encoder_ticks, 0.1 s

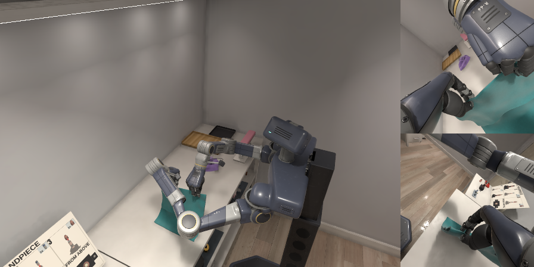R joints -1 86 -63 82 85 -83 -7, 398 144 230, 0 -7 -100, 4 100 -7, 2, tips 15 33 125, 24 51 126, 7 49 126, -10 43 56, -22 42 51. L joints 37 88 -66 65 114 -91 -60, 536 142 228, 0 -7 -100, 4 100 -7, 0, tips 14 -34 124, 24 -49 125, 7 -49 125, -10 -43 56, -22 -42 51. Torso joints 520. Base. Camera -35 1060 1179, 37 -78 -51, -90 -44 2
2038,3025,1334,2984,3019,1099,1967,2,15,33,125,24,51,126,7,49,126,-10,43,56,-22,42,51,2469,3045,1295,2789,3348,1010,1369,0,14,-34,124,24,-49,125,7,-49,125,-10,-43,56,-22,-42,51,520,0,0,2048

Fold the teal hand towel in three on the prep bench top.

2053,3042,1360,2991,3040,1075,1967,0,16,49,120,22,44,123,6,42,122,-10,43,55,-22,42,51,2445,3072,1307,2777,3350,1000,1395,0,16,-46,121,22,-43,123,6,-44,122,-10,-43,56,-21,-41,51,520,0,0,2048
